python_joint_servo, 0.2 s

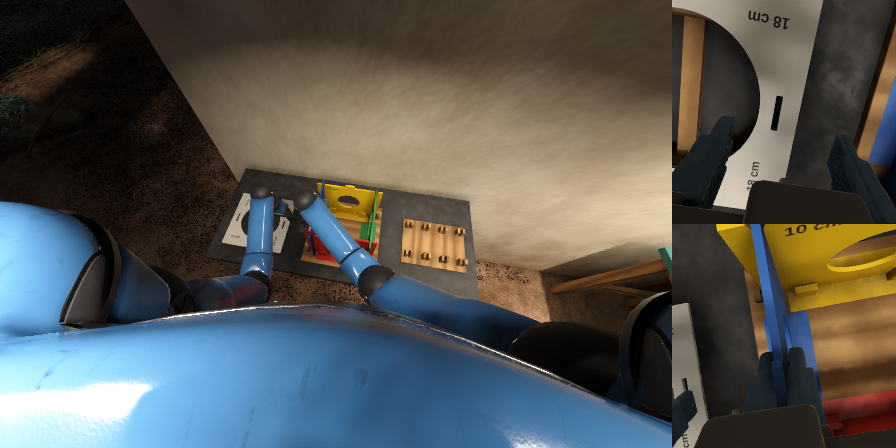R joints -45 26 67 -20 -76 50, 542 140 956, 44 -3 -90, -5 -100 1, 10. L joints 13 9 84 2 -83 -15, 521 304 888, 17 -1 -99, -5 -100 0, 76. Torso joints 819. Base. Camera 93 8 1725, 45 6 -89, 13 -99 0
right.servo_j([-0.782, 0.461, 1.169, -0.344, -1.332, 0.865])
right.gripper.move(0.010)
left.servo_j([0.219, 0.158, 1.459, 0.043, -1.449, -0.269])
left.gripper.move(0.076)
torso.move(0.819)
base.move(0.000, 0.000, 0.000)

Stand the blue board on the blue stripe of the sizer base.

right.servo_j([-0.782, 0.460, 1.166, -0.345, -1.329, 0.869])
right.gripper.move(0.000)
left.servo_j([0.219, 0.159, 1.458, 0.043, -1.449, -0.269])
